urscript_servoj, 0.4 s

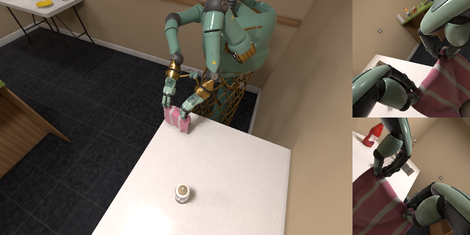R joints 99 -17 69 69 52 33 -109, 420 226 147, 19 25 -95, 62 71 32, 0, tips 13 36 103, 18 47 105, 4 48 104. L joints 144 -9 -36 137 -42 37 53, 366 306 148, 8 -1 -100, -92 -39 -7, 0, tips 14 -37 102, 17 -48 104, 4 -48 103. Torso joints 793. Camera 539 676 714, -19 -54 -82, -94 33 0
servoj([1.7298, -0.3051, 1.2022, 1.2079, 0.9120, 0.5684, -1.8986]) # right
rq_move(255) # right
set_thumb([0.013, 0.036, 0.103]) # right
set_index([0.018, 0.047, 0.105]) # right
set_middle([0.004, 0.048, 0.104]) # right
servoj([2.5092, -0.1637, -0.6299, 2.3940, -0.7255, 0.6521, 0.9238]) # left
rq_move(255) # left
set_thumb([0.014, -0.037, 0.102]) # left
set_index([0.017, -0.048, 0.104]) # left
set_middle([0.004, -0.048, 0.103]) # left
set_torso([0.793])

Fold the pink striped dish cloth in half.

servoj([1.6829, -0.3204, 1.2386, 1.1224, 0.6443, 0.4974, -1.8052]) # right
set_thumb([0.015, 0.051, 0.096]) # right
set_index([0.017, 0.035, 0.100]) # right
set_middle([0.004, 0.044, 0.102]) # right
servoj([2.5641, -0.1629, -0.6521, 2.3289, -0.7341, 0.5938, 0.9517]) # left
set_thumb([0.015, -0.050, 0.097]) # left
set_index([0.017, -0.038, 0.100]) # left
set_middle([0.004, -0.046, 0.102]) # left
